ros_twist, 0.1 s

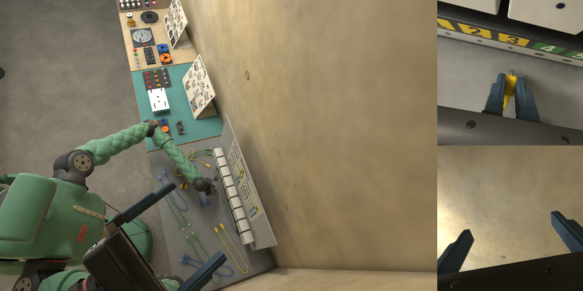R 634 -122 2121, 77 64 0, 59 -72 -36, 110. L 768 295 901, 47 15 -87, 29 -96 0, 15. Base. Camera 636 -172 2463, 9 45 -89, 100 -1 10

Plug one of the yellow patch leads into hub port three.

right_twist: {linear: {x: 0.000, y: 0.000, z: 0.000}, angular: {x: 0.00, y: 0.00, z: 0.00}}
right_gripper: {position: 0.110}
left_twist: {linear: {x: 0.013, y: 0.005, z: -0.006}, angular: {x: 0.00, y: 0.00, z: 0.00}}
left_gripper: {position: 0.000}
cmd_vel: {linear: {x: 0.000, y: 0.000}, angular: {z: 0.00}}
